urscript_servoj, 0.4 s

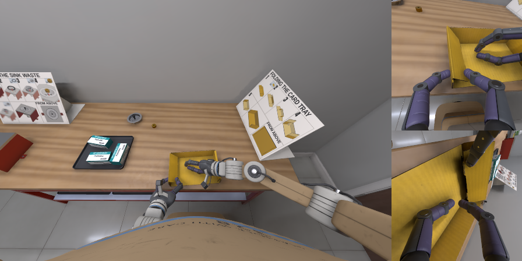R joints 23 20 -62 84 -23 -14 27, 356 35 26, 30 77 -56, 19 52 83, 6, tips 0 -12 146, 0 11 146. L joints -13 15 -69 107 62 -30 98, 289 108 36, 80 -12 -59, -4 -99 14, 24, tips 0 22 145, 0 -19 144. Torso joints 635. Base. Head 0 52. Camera 86 0 649, 62 0 -78, 0 -100 0
servoj([0.4095, 0.3427, -1.0881, 1.4576, -0.4069, -0.2390, 0.4641]) # right
rq_move(242) # right
set_thumb([0.000, -0.012, 0.146]) # right
set_index([0.000, 0.011, 0.146]) # right
servoj([-0.2252, 0.2632, -1.1959, 1.8715, 1.0811, -0.5161, 1.7084]) # left
rq_move(207) # left
set_thumb([0.000, 0.022, 0.145]) # left
set_index([0.000, -0.019, 0.144]) # left
set_torso([0.635])
set_base([0.000, 0.000, 0.0000])
set_head([-0.0008, 0.9009])

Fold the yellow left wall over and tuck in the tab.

servoj([0.3923, 0.3370, -1.0920, 1.3965, -0.3781, -0.1540, 0.4257]) # right
rq_move(227) # right
set_thumb([0.000, -0.019, 0.147]) # right
servoj([-0.1908, 0.1895, -1.1939, 1.8135, 1.1761, -0.5738, 1.5646]) # left
rq_move(255) # left
set_thumb([0.000, 0.004, 0.139]) # left
set_index([0.000, 0.005, 0.136]) # left
